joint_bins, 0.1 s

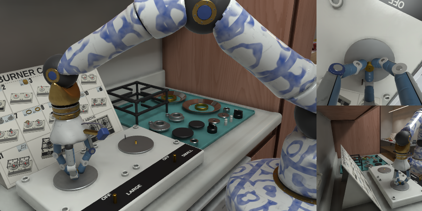R joints -43 44 -13 77 10 60 -52, 512 323 66, 0 0 -100, 15 99 0, 12, tips 0 -14 146, 13 6 146, -12 7 146. Torso joints 583. Base. Camera -48 649 472, 61 -70 -36, -76 -65 -2

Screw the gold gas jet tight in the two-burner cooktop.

121 130 116 128 138 130 161 0 128 128 128 128 128 128 128 128 128 128 128 128 128
